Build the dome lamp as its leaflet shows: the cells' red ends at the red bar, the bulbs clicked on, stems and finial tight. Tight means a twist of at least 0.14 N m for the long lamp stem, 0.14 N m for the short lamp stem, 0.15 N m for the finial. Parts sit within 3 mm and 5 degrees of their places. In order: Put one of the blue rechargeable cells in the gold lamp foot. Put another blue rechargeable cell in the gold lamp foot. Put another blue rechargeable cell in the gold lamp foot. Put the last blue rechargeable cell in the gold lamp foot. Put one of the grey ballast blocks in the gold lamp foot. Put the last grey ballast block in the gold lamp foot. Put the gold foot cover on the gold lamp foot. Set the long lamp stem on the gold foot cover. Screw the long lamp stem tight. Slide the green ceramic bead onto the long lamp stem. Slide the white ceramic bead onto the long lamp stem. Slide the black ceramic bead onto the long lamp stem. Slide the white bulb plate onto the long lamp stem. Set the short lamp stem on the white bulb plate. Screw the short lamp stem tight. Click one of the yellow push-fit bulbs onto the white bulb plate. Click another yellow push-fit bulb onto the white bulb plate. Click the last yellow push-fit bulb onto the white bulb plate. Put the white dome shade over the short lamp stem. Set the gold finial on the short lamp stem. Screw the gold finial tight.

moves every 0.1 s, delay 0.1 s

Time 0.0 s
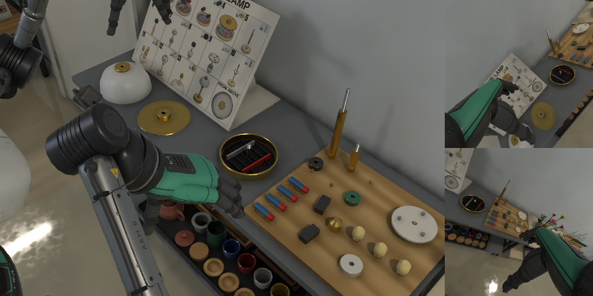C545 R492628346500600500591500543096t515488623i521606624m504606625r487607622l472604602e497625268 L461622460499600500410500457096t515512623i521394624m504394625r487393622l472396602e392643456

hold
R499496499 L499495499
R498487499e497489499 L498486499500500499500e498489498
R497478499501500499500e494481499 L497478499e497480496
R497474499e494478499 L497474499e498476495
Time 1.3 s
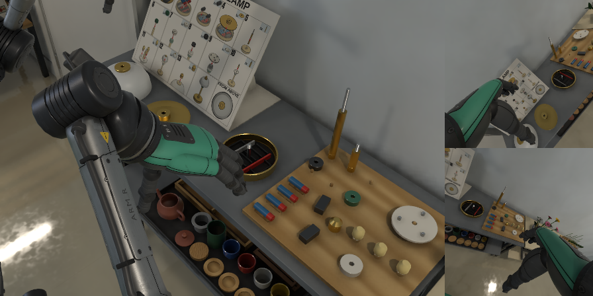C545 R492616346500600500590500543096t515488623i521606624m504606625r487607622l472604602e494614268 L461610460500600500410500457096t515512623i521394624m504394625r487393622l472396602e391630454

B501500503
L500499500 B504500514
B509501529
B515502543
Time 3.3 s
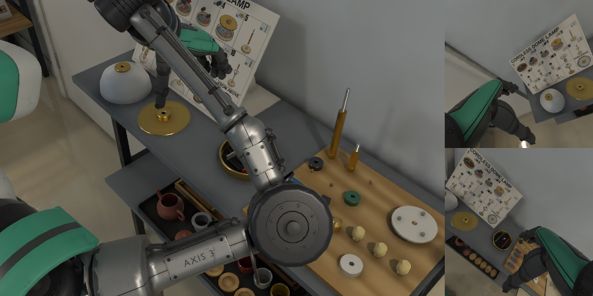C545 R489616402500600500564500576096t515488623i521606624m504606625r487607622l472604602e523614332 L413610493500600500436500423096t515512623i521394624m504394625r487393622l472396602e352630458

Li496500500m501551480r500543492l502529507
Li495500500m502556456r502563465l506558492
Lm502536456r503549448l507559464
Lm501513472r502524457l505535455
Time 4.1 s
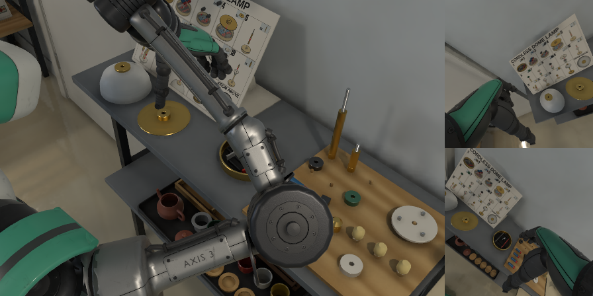C545 R489616402500600500565500576096t515488623i521606624m504606625r487607622l472604602e523614332 L413610493500600500436500423071t515512623i515396624m506457575r490460570l479461562e352630458

Ri497500500m500476497r500484501l500495502 Lr500500498
Ri496500500m501449480r500456492l502471507 Lr500500498
Ri495500500m502444456r502437465l506442492 Lr500500499
Rm502464456r503451448l507441464
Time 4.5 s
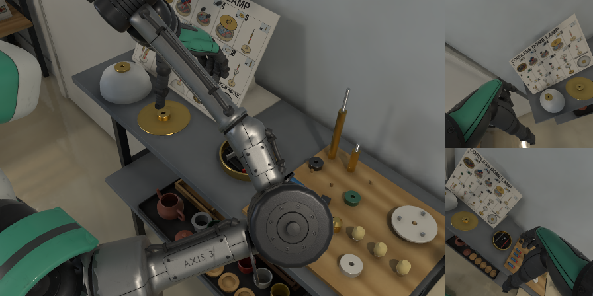C545 R489616402500600500565500576078t515488623i517605624m505557606r488562613l473574609e523614332 L413610493500600500436500423071t515512623i515396624m506456575r490460567l479461560e352630458

Rm501487472r502477456l505465455
Rm501497491r501496479l501491465
Rm500499495r500500495l500500488
Rr500500498l501500498
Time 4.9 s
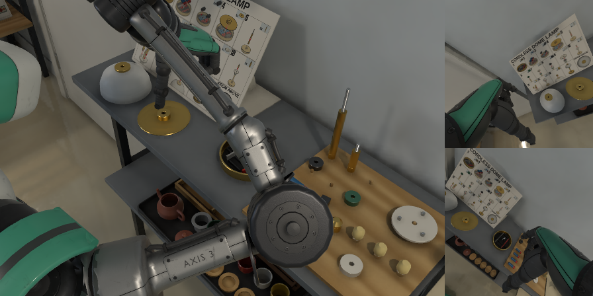C545 R489616402500600500565500576072t515488623i515605624m506543577r490539570l478538562e523614332 L413610493500600500436500423071t515512623i515396624m506456575r490460567l479461560e352630458

Rr500500498l501500498
Rr500500498
Rr500500498
hold
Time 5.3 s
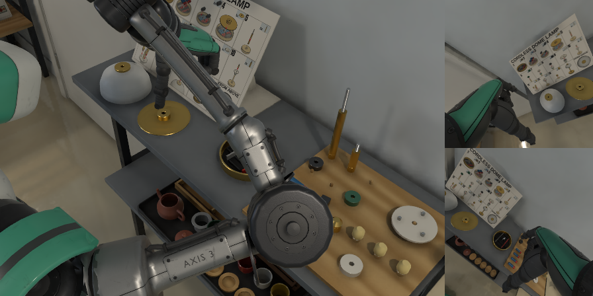C545 R489616402500600500565500576072t515488623i515605624m506544575r490539568l479538561e523614332 L413610493500600500436500423071t515512623i515396624m506456575r490460567l479461560e352630458

Rl500501499
Rr500501499
hold
hold
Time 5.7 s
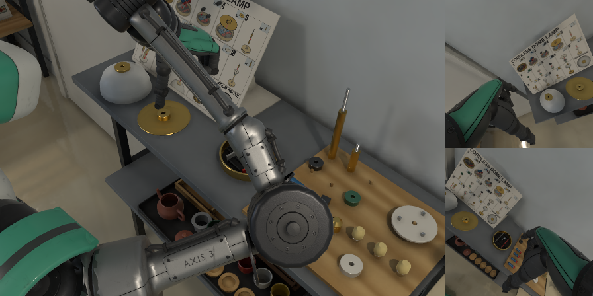C545 R489616402500600500565500576072t515488623i515605624m506544575r490540566l479539560e523614332 L413610493500600500436500423071t515512623i515396624m506456575r490460567l479461560e352630458

hold
hold
hold
hold
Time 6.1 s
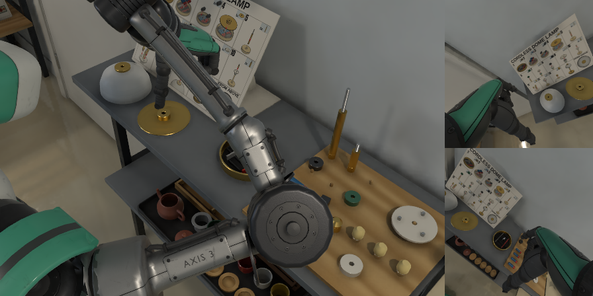C545 R489616402500600500565500576072t515488623i515605624m506544575r490540566l479539560e523614332 L413610493500600500436500423071t515512623i515396624m506456575r490460567l479461560e352630458

hold
hold
hold
hold
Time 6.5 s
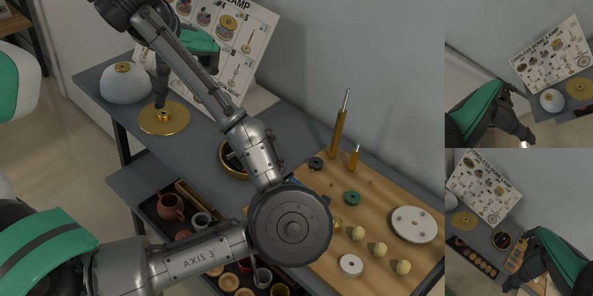C545 R489616402500600500565500576072t515488623i515605624m506544575r490540566l479539560e523614332 L413610493500600500436500423071t515512623i515396624m506456575r490460567l479461560e352630458

hold
hold
hold
hold
